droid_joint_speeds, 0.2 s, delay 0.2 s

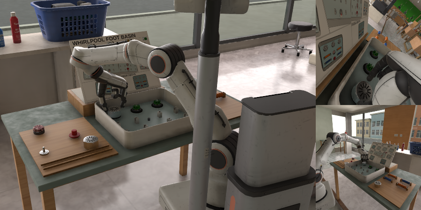R joints -33 36 69 -72 112 80, 650 218 64, 0 -4 -100, 19 -98 4, 39, tips 21 25 177, 21 106 178, 9 64 89, -15 61 80, -31 59 73. Torso joints 347. Base. Camera -795 582 754, 84 -34 -42, -36 -93 2

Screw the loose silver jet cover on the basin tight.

[0.12, -0.60, 0.86, 0.37, -1.59, -0.54, 0.70, 0.000, 0.007, 0.000, 0.000, 0.000, 0.000, 0.000, -0.005, 0.028, -0.001, 0.003, 0.020, 0.003, -0.004, 0.023, 0.000, 0.000, 0.000, 0.00]
